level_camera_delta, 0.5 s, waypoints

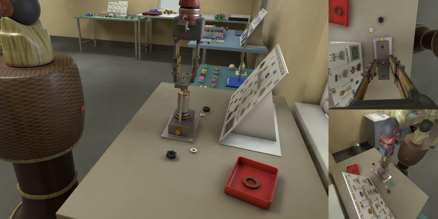R 76 259 777, 0 100 0, -97 0 26, 39. Base. Camera 1263, 1 44 90, 100 -3 0

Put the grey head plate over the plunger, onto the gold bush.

R500511499500500499489 B501499500
